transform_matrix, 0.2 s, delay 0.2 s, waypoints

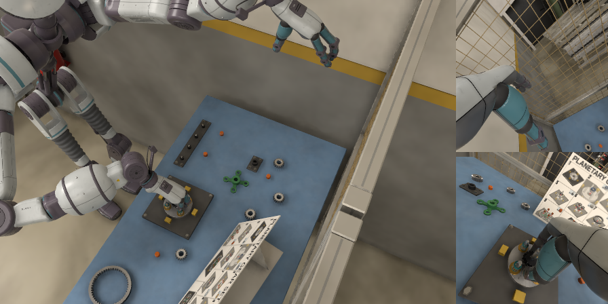R 700 -130 47, -1 8 -100, 100 9 0, 22, tips 22 27 153, 23 84 155, 9 55 79. L 952 189 668, 7 17 -98, -98 -15 -10, 119, tips 21 14 152, 30 -130 154, 6 -130 154. Camera 1253 -597 1458, -31 45 -84, 83 56 -1
right matrix: -0.092 0.996 -0.009 0.700 0.992 0.093 0.082 -0.130 0.083 -0.001 -0.997 0.047; gripper: 0.022; thumb: 0.022 0.027 0.153; index: 0.023 0.084 0.155; middle: 0.009 0.055 0.079
left matrix: 0.161 -0.984 0.072 0.952 -0.974 -0.147 0.170 0.189 -0.157 -0.098 -0.983 0.668; gripper: 0.119; thumb: 0.021 0.014 0.152; index: 0.030 -0.130 0.154; middle: 0.006 -0.130 0.154

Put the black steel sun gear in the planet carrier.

right matrix: -0.104 0.995 -0.011 0.699 0.991 0.104 0.084 -0.130 0.085 -0.002 -0.996 0.049; gripper: 0.024; thumb: 0.022 0.026 0.153; index: 0.023 0.085 0.155
left matrix: 0.162 -0.984 0.072 0.952 -0.974 -0.147 0.171 0.189 -0.157 -0.098 -0.983 0.668
